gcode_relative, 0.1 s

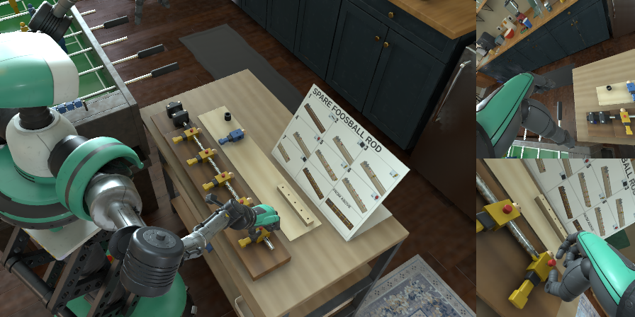R 315 -496 848, 1 -25 -97, 99 -14 5, 12, tips 18 28 106, 18 66 108, 6 43 72, -10 40 63, -21 39 56. L 509 64 1270, 0 0 -100, -100 0 0, 96, tips 15 12 123, 21 -106 124, 4 -106 125, -13 -107 122, -28 -104 102. Base. Camera -204 -790 1890, 51 39 -77, 60 -80 0

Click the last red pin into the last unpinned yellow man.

T1 G91 G1 X0.4 Y1.1 Z1.2 A-0.3 B0.4 C0.0 S11.6
